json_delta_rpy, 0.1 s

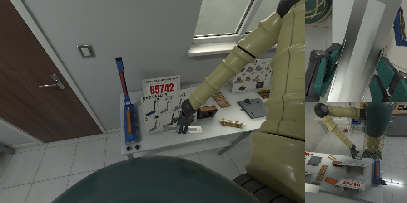R 490 -257 121, 0 1 -100, 99 -16 -1, 54. Base. Head -8 49. Camera 127 -11 849, 65 -9 -76, -13 -99 0

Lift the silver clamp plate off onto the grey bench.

{"arm": {"position": {"x": -1.3, "y": -21.2, "z": -13.3}, "rotation": {"roll": 0.0, "pitch": 0.0, "yaw": 2.9}, "grip": 0.39}}
